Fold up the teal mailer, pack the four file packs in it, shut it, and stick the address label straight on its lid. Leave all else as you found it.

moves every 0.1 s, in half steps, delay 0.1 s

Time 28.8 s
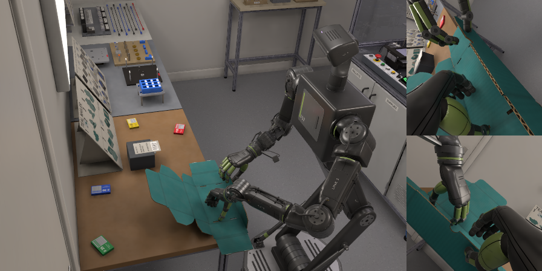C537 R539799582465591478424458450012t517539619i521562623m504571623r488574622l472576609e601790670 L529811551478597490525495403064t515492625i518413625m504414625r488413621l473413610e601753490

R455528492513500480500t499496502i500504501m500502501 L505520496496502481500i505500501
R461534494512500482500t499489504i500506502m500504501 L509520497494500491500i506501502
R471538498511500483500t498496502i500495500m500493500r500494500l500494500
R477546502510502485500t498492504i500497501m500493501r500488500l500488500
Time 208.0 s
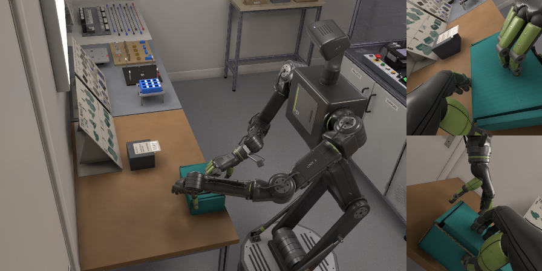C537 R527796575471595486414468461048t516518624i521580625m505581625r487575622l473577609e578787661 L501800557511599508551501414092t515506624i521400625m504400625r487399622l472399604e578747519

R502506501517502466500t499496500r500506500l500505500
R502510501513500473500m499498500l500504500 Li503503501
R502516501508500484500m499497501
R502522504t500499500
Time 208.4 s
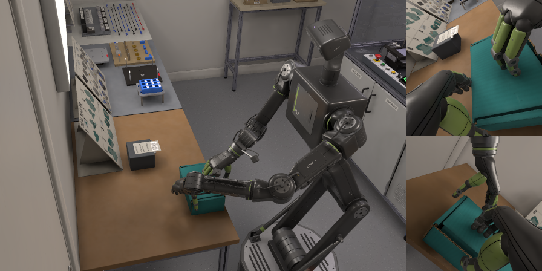C537 R527794575486599493410485460052t515514624i521580625m504582624r487581622l473583609e573785655 L500800557511599508551501414092t515506624i521400625m504400625r487399622l472399604e578747519

R504524505504500493500i500500501
Rm500497501
Li502503501
Ri501500501m500497502
Rm500496502
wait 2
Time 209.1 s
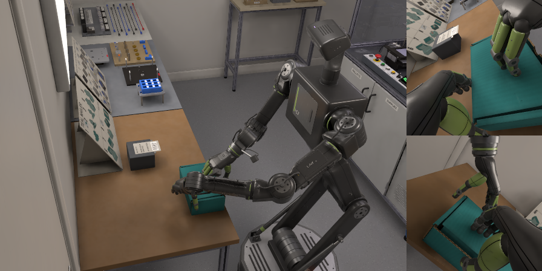C537 R527794575486599493410484459052t515514624i521579626m504581625r487581622l473583609e573785655 L501800557511599508551501414092t515506624i521400625m504400625r487399622l472399604e578747519

R506504506i501501500 L496470483500498500500
R503480509 L491442463498494499500m500499500e495464478
R489454528502502494500e461480508 L499426450497494501500i500500501
R475436550498504496500t500498500i500502500m500501499r500502500l500501500e432462542 L521430452497496501500t500502500i498496500m500498500r500498500l500499500
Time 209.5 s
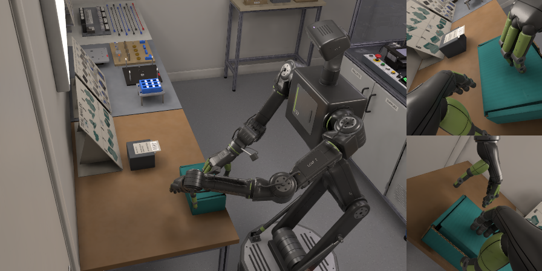C537 R526790578489599495409488460050t515514624i522580626m504578627r487581622l473583609e570783655 L500790549511599507554500416091t515506624i523402626m504399625r487399622l472399604e579742514

R464456574493506496500m500504499e446466572 L543442452494492501500
R457486589489510495500t500497500i499503500m500505499r500503500l500503500e482486586 L560456448489486498500t500503500i499497499m500498500r500497500l500498499
R456500591487512494500l500502500 L567466448487484499500m500498500
R454502589486512496500t500497500i500502500m500503500r500502500l500502500 L570470447487482499500t501502500i500495499m500497500r500497500l500497498
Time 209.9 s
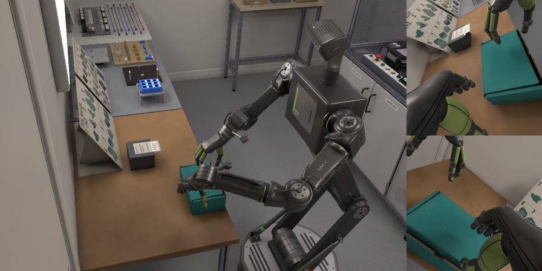C537 R517785595492599488406489467057t515511624i521583626m504582626r487584622l473586609e564779672 L511780538510599501562494421096t515509624i521400626m504397625r487396622l472398604e591738499

R455506588486512496500l500501500 L569476449487482499500l500498499
R454510589487512494500t500497500i500502500m500503500r500502500l500502500 L566478450487482499500t500502499i500496499m500497500r501497500l500498499
R456514586487512494500r500502500 L564474449487482499500
R459522583488512497500i500502500r500502500l500500501 L562470447487484499500l500498499
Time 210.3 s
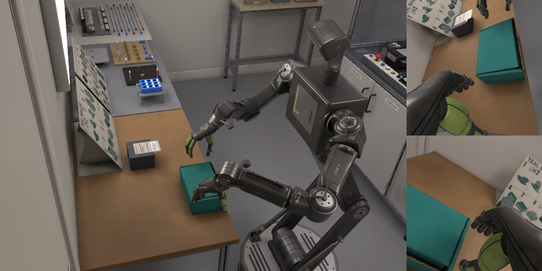C537 R507787614495598479403490476062t515508624i521585626m504585626r487586622l473588609e569778688 L526775525511599492572486432096t515511623i521395624m504394625r488393622l472396603e606735488

R466536578492508497500l500501500 L539480468492490497500t500501500
R474552574496506500500 Lt500501500
R477566569497504501500 L502498501
R483568560
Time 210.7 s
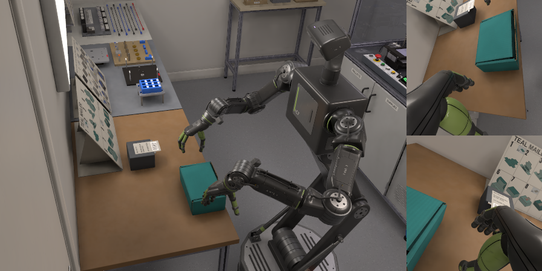C537 R500798630495597474402490481063t515508624i521586626m504586626r487587622l473586610e577776700 L531772521513599489575483436096t515513623i521396625m504394625r488393622l472396602e611733485

R491542537500500500500l499502499
R500512512 L502498501
hold
Rl500503499
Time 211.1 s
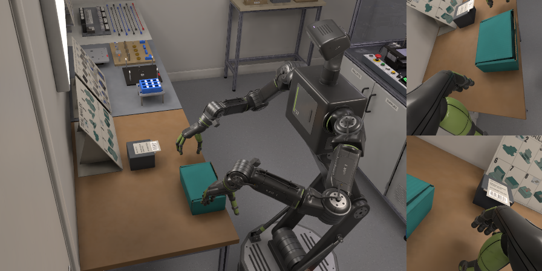C537 R499804634495597474402490481063t515508624i521586626m504586626r487587622l473584611e580776703 L531772521513599489575483436096t515512623i521396625m504394625r488393622l472396602e611733485

Rl500503499
R502498501
hold
Rl499502499
L502500501
hold
L502498501
